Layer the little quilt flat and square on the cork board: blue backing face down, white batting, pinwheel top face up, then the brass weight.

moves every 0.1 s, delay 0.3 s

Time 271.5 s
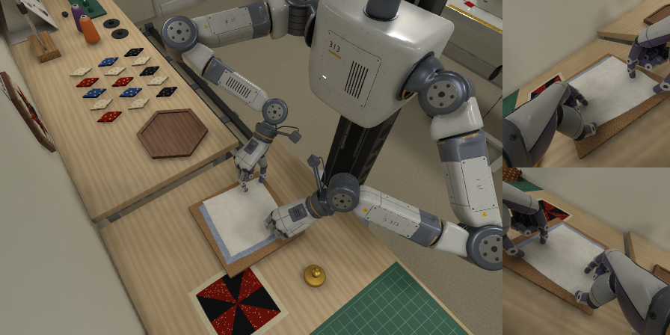C554 R507709384508596475421490440026t515518624i515575626m506544575r490540566l478540559e457636452 L524709352482596519592509539024t515480624i515425626m506456574r490460566l479461560e633677323

L504501501
R502501501 Lt499504500
hold
hold
hold
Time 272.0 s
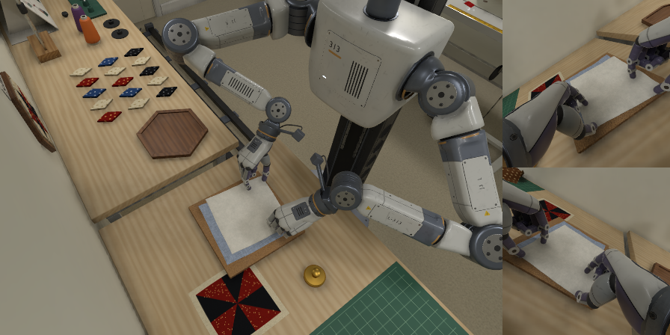C554 R509709385507596475421490440026t515518624i515575626m506544575r490540566l478540559e457637451 L526709353482596519592509539025t515481625i515425626m506456574r490460566l479461560e634677324

Lt499503500
R499500500
hold
R498500499 L498501499
R497501498 L497501499
R496501497 L496501498
R495501497e500496500 L495501498
R494500496 L495501497t499499500
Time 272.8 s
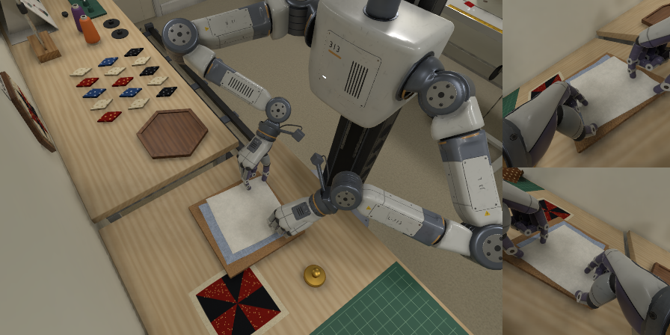C554 R509709385508596475421490440026t515518624i515575626m506544575r490540566l478540559e457637451 L525709353482596519592509539027t515483624i515425626m506456574r490460566l479461560e634677324

R494500496 L495501497
R494500497 L495501497t500498500
R496500498 L496500497t500497500
R497500499t499501500 L497500498
Lt500497500
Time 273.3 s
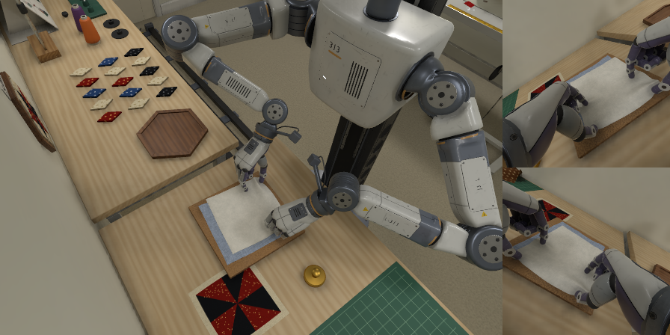C554 R506709383508596475421491440026t515518624i515575626m506544575r490540566l478540559e457635452 L523709352482596519592509539029t515484624i515425626m506456574r490460566l479461560e632677323

hold
hold
R502500502t500505500i500494500 L501501501
R504501504501500499500 L503501502
R504501503t500505500i500494500 L505501504
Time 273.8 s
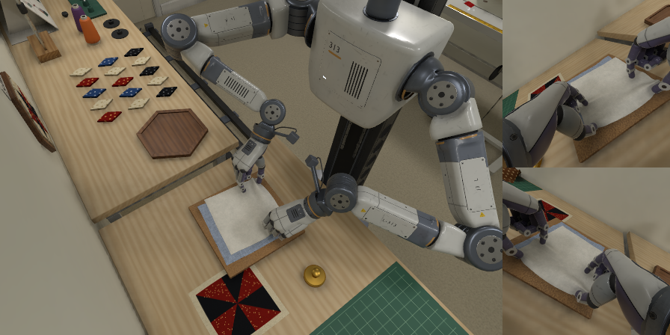C554 R505709383508596475421490440026t515519624i515575626m506544575r490540566l478540559e457635452 L522709352482596519592509539025t515481624i515425626m506456574r490460566l479461560e631678323

Rt500501500 L507501505
R501500500t500505499i501493498m500500499r500500499 L507501506t499501500
Rt501511498i502488497m500500497r500500497l500500498 L507501505t499502500
Rt500501500i500501500m499500500r500500501l500499501 L507500505
Rm500500501r500500501 L507500504t500503500
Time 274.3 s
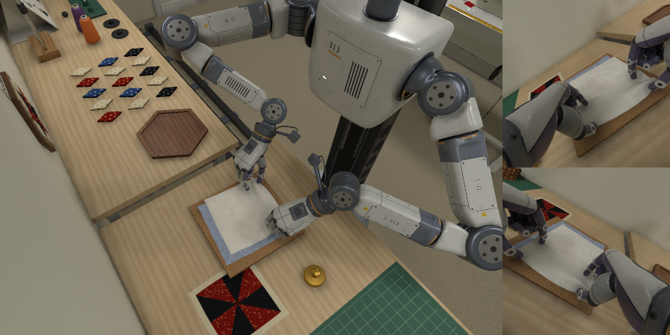C554 R506709384508597476421492440013t515527624i516564625m507544574r490540565l478540559e457635452 L525709354482596519592509539024t515479624i515425626m506456574r490460566l479461560e633677324

L506500504t500503500
L505501503t500503500
hold
L501500501
hold
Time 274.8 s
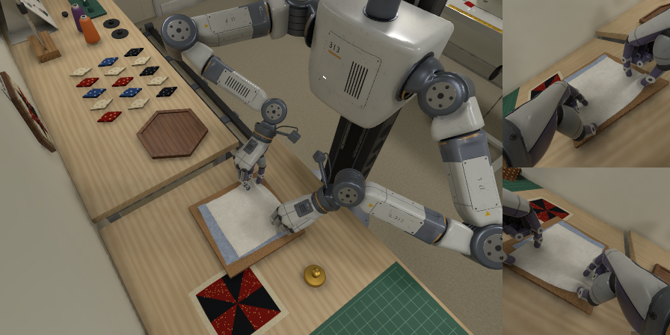C554 R506709384508597476421492440014t515526624i515567625m507544574r490540566l478539560e457635452 L528709355482596519592509539026t515482624i515425626m506456574r490460566l479461560e636677324

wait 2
R503501502501500498500t500505500i500496500 L503501501499500502500t500496501i500506500
R505501503502500497500 L506501503
R505501503t500505500i500495500 L506501503499500502500t500495500i500506500
Rt500499500i500499500 L503501501500500500500t500499500
Rt501505499i501494499m500500499r500500499l501501499 L500502499501500497500t501495499i501507499m500500499r500500499l500500499
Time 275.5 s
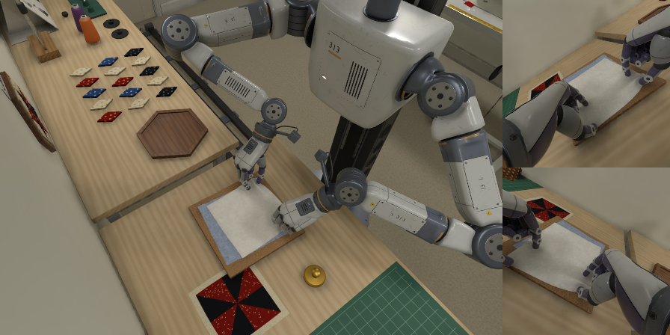C554 R507709384510597477420494440009t515530624i515564625m507544574r490540566l478539560e457635452 L529709356480596518591511539021t515479625i515429626m506456574r490460566l479461560e638677325

Rt501511497i502489497m500500497r500500497l501500497 L498502499502500495500t500498500i500501500m500500501r500500499l501500500
Rt501514496i502487496l501500497 L498502500502500496500i500499500m500500501r499500500l500500501
Ri501491497m500500497r500500497l501500497 L499501500501500498500r500500501l500500501
Rm500500497r500500497l501501497
Rt500508497i501492497m500500497r500500497
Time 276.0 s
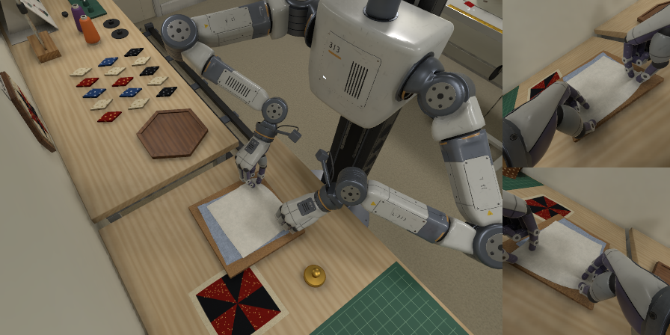C554 R508709385511597477420495440000t516538622i517555624m507544571r490540563l479539557e457635452 L530709356485597520592506539015t515474624i515432626m506456575r490460566l479461560e636677324

Rt500507498i501493498m500500497r500500497l500500498
Rt500505499i501495499m500500497r500501497l500500498 Lt499501500
Rt500503500i500497500m500500497l500500498
Rt500502500i500499500m500500497l500501499
Rt500501500m500500499r499502500 L500501500501500499500
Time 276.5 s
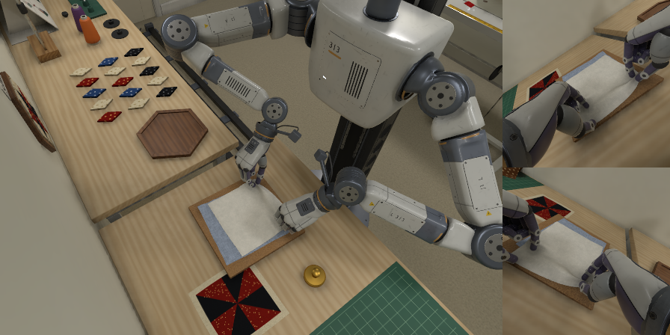C554 R508709385511597477420495440000t516538623i516555624m507544567r490540559l479540554e457635452 L530709356485597520592506539015t515474624i515432626m506456575r490460566l479461560e636677324

Rm500500501r500501501l500501501 Le498496498
Rt499500500i500501500m500500503r500500502l500500502 L500501499501500498500
Rm500500504r500499503l500499503 L500501499500500499500t499502501
Rt500499500m499500504r500499503
Rr500500503l501499502
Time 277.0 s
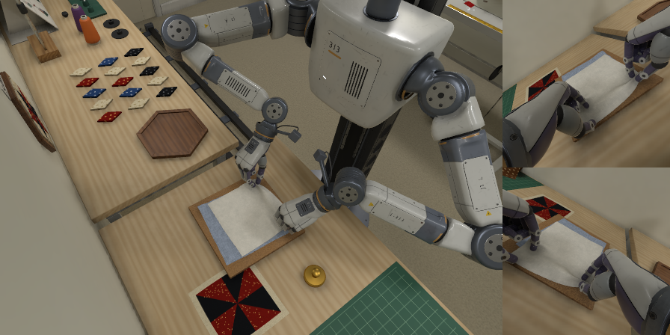C554 R508709385511597477420495440000t515538623i516555625m507544566r490541559l478541554e457635452 L530709356487597521592504539014t515474624i515432626m506456575r490460566l479461560e635676323

Rt500499501m500500502r500500502l501500502
Ri500501501m500500502r500500502
Rl500500501
Rt500496500i499504500m500500502r500500502l500500502
Rt500495500m500500502r500500502
Ri499503500m500500502 Lt499497500i500505500
Rt500499500 L498502499t500495499i500505499m500500499r500500499l500500499
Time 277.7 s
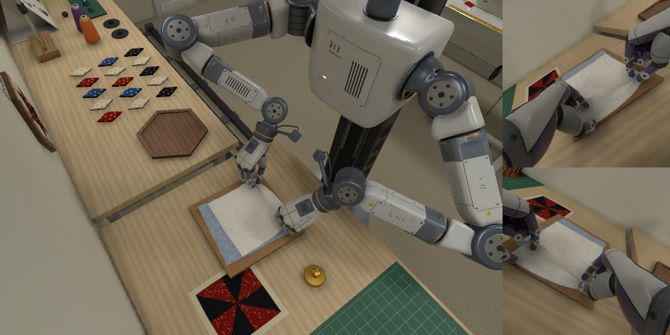C554 R508709385511597477420495440000t515537624i516557625m506544572r490541564l479539558e457635452 L530709356487597521592504539015t515474625i515432626m506456575r490460566l479461560e635676323

L496502499500500501500t500496500i500504500
Lt500494499i500505499
L497501499t499500500i499500500
Lt499500500i500499500m500500501
hold
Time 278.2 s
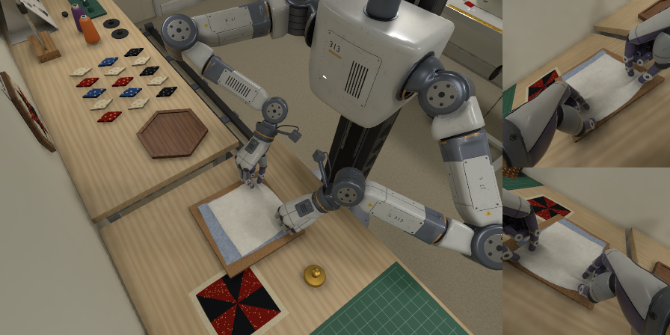C554 R508709385511597477420495440005t515533624i516560625m506544574r490541566l479539559e457635452 L529709356486597521592504539007t516469624i516438625m506456574r490460566l479461559e634676323

L500501500
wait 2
L498501499t499498500i500501500
L496501498t500494498i501506498m500500498r500500499l500500499
Lt500498500i500501500m500500499r500500501l500500501
Lt500494499i500505499m500500499r500500499l500500499
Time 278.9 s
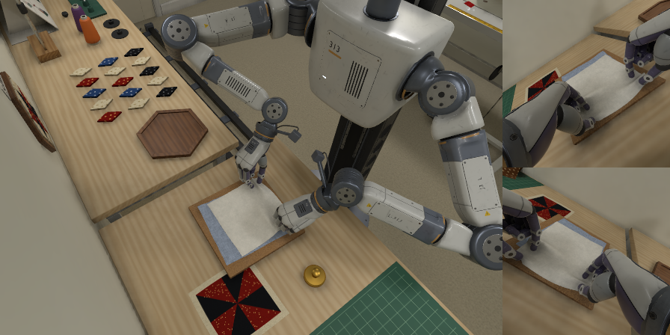C554 R508709385511597477420495440005t515533624i516560625m506544574r490541566l479540559e457635452 L528709356486597521592504539007t516469624i516437625m506456575r490460566l479461559e634676323

Lt500491497i501509497m500500497r500500497l501500497
L500501500t501488496i502512496
Lm500500497r500500497l501499497
Lm500500497r500500497l500500498
Lm500500497l500500498
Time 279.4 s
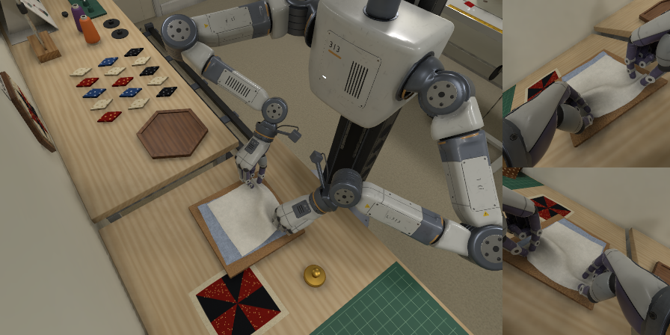C554 R508709385511597477420495440004t515533624i516560625m506544574r490541566l479540559e457635452 L527710355486597521592504539000t516458621i517448622m507456571r490460563l479461557e633676323

Lm500500497r500500497l500500498
Lm500500497l500499498
R501500501500500499500t500505500i501496500 L495499497499500502500t500498499i500502499m500500499l500500499
R503500502501500498500 L487498491498500504500t499511502i498489502m500500502r500500502l500500502
R503500503i501495500 L487497491498500505500t499526503i498474503m500500505r500500504l500501503
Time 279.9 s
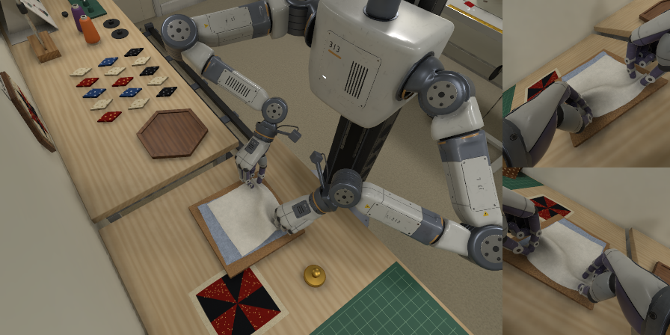C554 R508709385511597477420495440004t515533624i516560625m506544574r490541566l479540559e457635452 L527710355486597521592504539000t516458621i517448622m507456567r490460559l479460553e633677323

Rt500504500i500495500 L495497497498500505500t499529503i498471503m500500503
Rt500504500i500495500 L504499504t500520501m500500502r500500502l500500502
R501500500t500504500i501495499 L508500507t500512500m499500504r500500502l500500502
Rt500506500i501493499 L506500505t500508499r500500502
Rt500508499i501495499 L504501503t499507499m500500503r500500502l500500502
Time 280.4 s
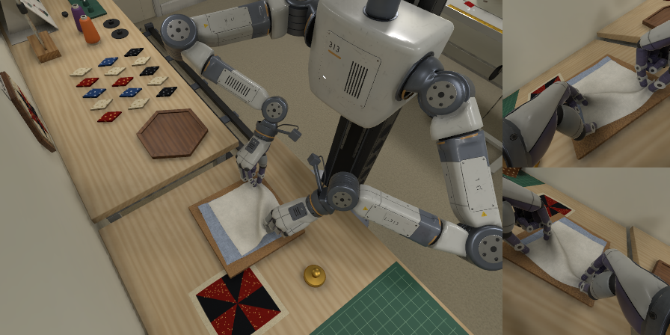C554 R509709386513597478420497440000t515538625i516555626m506544574r490541566l479540559e457635453 L524708353480596519591512539032t515485625i515419626m507456570r490460562l479461556e634677324

Rt500506498 L500501500r500500502
Rt501512496i502488496m500500498r500500499l500500499 L497501497l500500502
Rt502518494i503483494m500500497r500500497l500500497 L494500495t500501500
Rt502520493i503481493m500500497 L492500493
Rt501519493m500500497r500500497l501500498 L490501493500500499500t499498501
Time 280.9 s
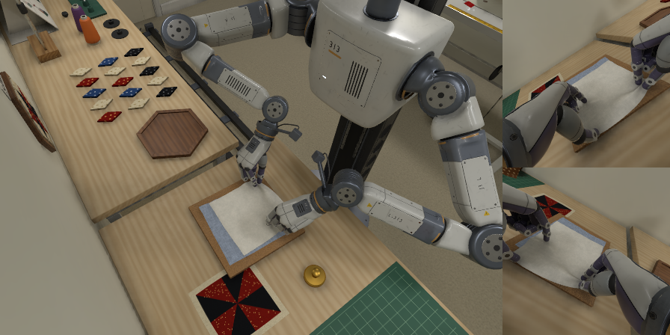C554 R509709386513597478420497440000t515538626i517554626m506544574r490541565l479540559e457635452 L525708355480596519591512539042t515493624i515417626m506456574r490460565l478461559e634677324

Rm500500497r500500497l501501498 L490501493501500498500t499497501
Rm500500497l501501498 L492501495501500498500i500501500
Rm500500497r500500497l500500498 L496501497t500491500i501506499m500500499r500500499l500500499
Rm500500497l500500498 L498500499t500486499i501512499m500500497r500500497l501500497
Rm500500497r500501497l500500498 Lt500484498i501514498
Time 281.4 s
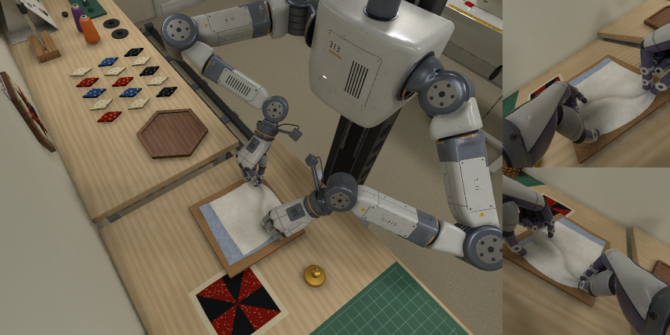C554 R509709386513597478420497440000t516539626i519553626m506544568r490541561l479540555e457635452 L521709352482596520592509539040t515492625i515417626m506456574r490460566l478461560e630678323

Rm500500497l500501498 Lm500500497r500500497l501499497
Lt500495500i500504500m500500497r500500497
Rm500501498r499501499 L500500500t500499501m500500497r500500497l500500498
Rr499501499l500501499 Lt500514501i499485501m500501504r500500502l500501503
Li499485501m500500505r500500504l500501503
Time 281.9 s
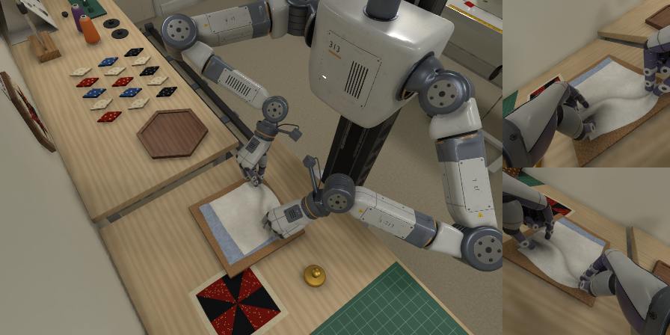C554 R509709385513597478420497440000t516539626i519553626m506544564r490541557l479541552e457635452 L521709351482596519592509539016t515475623i516432624m506456570r491460561l479460556e630678323

Rr500501499
Lt500505500r500500502l500500502
Rt503518495i501486494 Lt499503500r500500502
Lt499503500
Rt504518494
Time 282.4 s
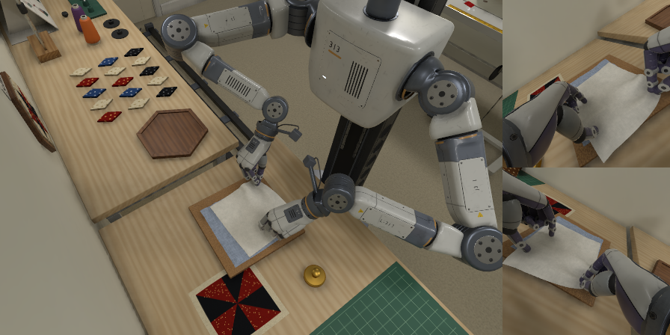C554 R509709386513597478420497440000t513542624i519548625m506545563r490543556l478542551e457635452 L521709351482596519592509539036t515488624i515418625m506456574r491460565l479461558e630678323

Ri503485494
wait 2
Rt505518494 Lt499500501
hold
R500500500499500502500t504513496i502491496m500500501r500500501l500499501 L500498500
R500500500497500505500t503496500i499509502m500499505r500497503 L499494501
R501500500496500505500t504484500i498522501m500498510r500498505l501498504 L502493503500498500500
Rt503479500i498523500m500499509r500499508l501498507 L507494505500495500500t500499499
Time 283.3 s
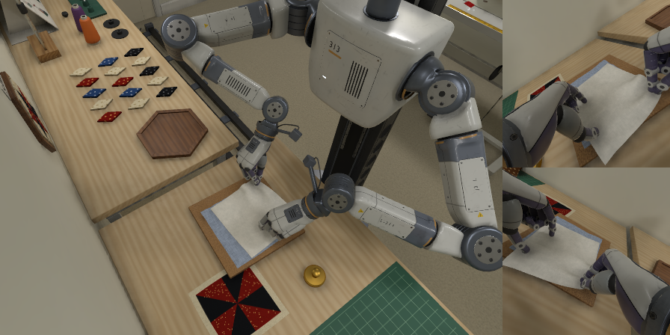C554 R509709386512597478420496440000t512542625i517549625m506545563r490543556l478542551e457635452 L521708351482596519592509539038t515490625i515417625m506456574r491460566l479461560e630678323

R500500500t501476498 L511497507500492500500
Rt500481497m500500502r500500504 L511499508500492501500
Rt500486498m500500501l500500502 L508500507500494501500
Rt500496500i500501500m500500501
Rt500504502
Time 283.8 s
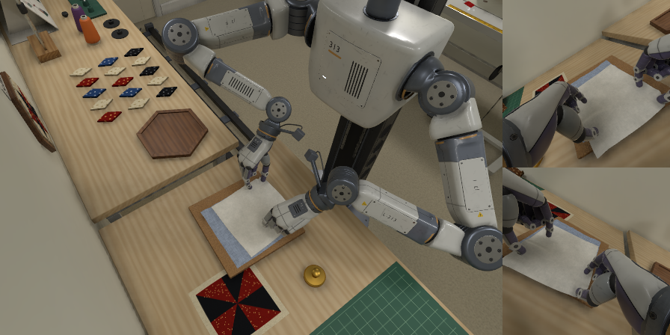C554 R509709385508596474421490440027t516517624i515574626m506543573r490541565l479539558e457637451 L524706354480596518588509547037t514489624i515417625m506456574r491460566l479461560e631679324

Rt500507502
L500500500
Rt499504500
Rt499503500
Rt499503500
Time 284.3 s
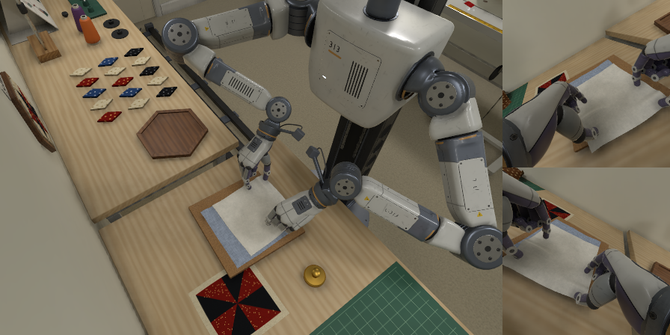C554 R509709385508596474421490440028t516516625i515575626m506543574r490540566l479539560e457636451 L525706355479596517587510549037t514489624i515417625m506456574r491460566l479461560e632680325

Rt499503499
hold
Rt499501499
Rt499500500
hold
R500499500t499499500
R500495500
R499492499 L500501500
R497490497 L500502500
R495491496t501499501
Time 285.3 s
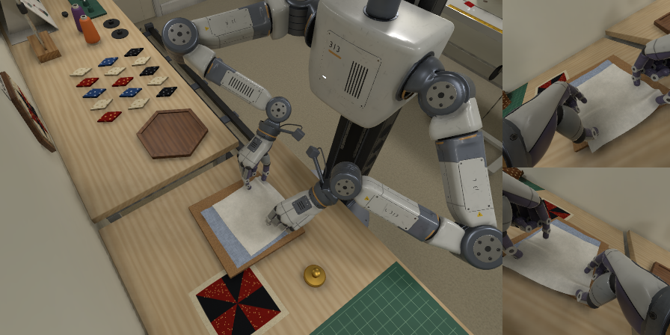C554 R509708385508596474421490440025t514520624i515575626m506543574r490540566l479539560e457636451 L525706355479596517587510549037t514489624i515417625m506456574r491460566l479461560e632680325

R496495497
hold
hold
R495501495500497500500t500499500i500502500 L500501500
R491502491500494500500t500492500i500508500 L501502500
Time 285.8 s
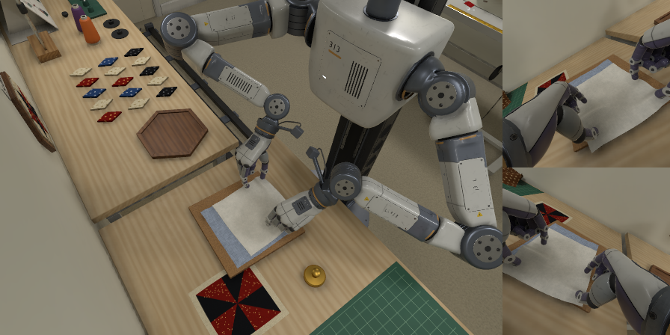C554 R507705384508596474421490440026t515518625i515575626m506543574r490540566l479539560e457633452 L525706354479596517587510549037t514489624i515417625m506456574r491460566l479461560e632680325

R491504492500495501500 L501504500
R497506497 L500505500
R501508500 L500505500
R501508500 L500504500
R500505500
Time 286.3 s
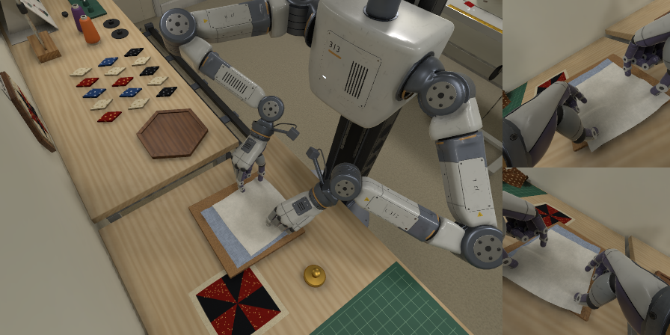C554 R505706382508596475424490436036t515512625i515582626m506543574r490540566l479539560e456633454 L525707355479596517587510549037t514489624i515417625m506456574r491460566l479461560e632680326

R500503500 L500502500
R501502501 Lt500501500
R503502502 Lt501501501
R505502504t500500499 L501502501
R505502504 L502501502
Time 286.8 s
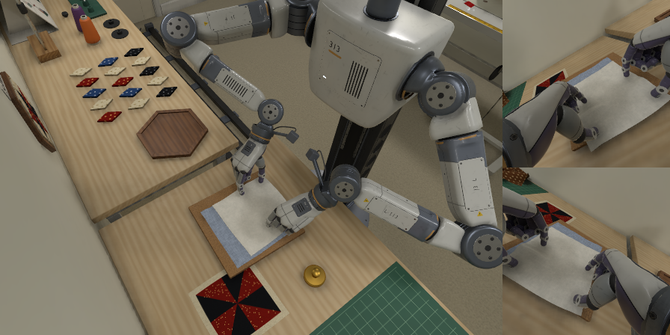C554 R505708382508596475424490436038t515511625i515583626m506543574r490540566l479539560e456634454 L525709355479596517587510549037t514489624i515417625m506456574r491460566l479461560e633680326

R505502504 L503502503
R505501504500500500500t499497500 Lt500502500
R504501503 L502502501
R503500501
R502498500t499497501 L501499501t499503500
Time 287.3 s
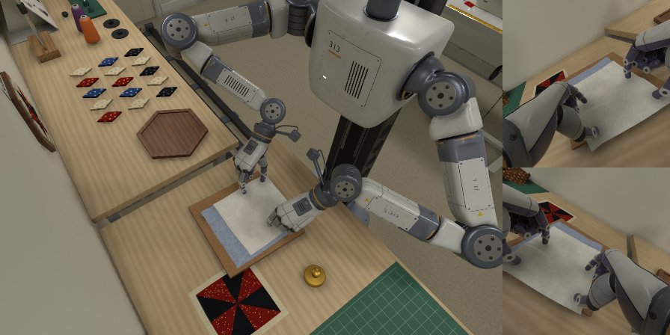C554 R507709383508596475424490436035t516513624i515583626m506543574r490540566l479539560e457635453 L526708355479596517587510549036t516488625i515417625m506456574r491460566l479461560e633680326

R503494501 L502495502t499503499
R505490504t499498500 L506491505499500501500
R507489506t500501500 L510489507498500502500
R507493505 L509492506t500499500
hold
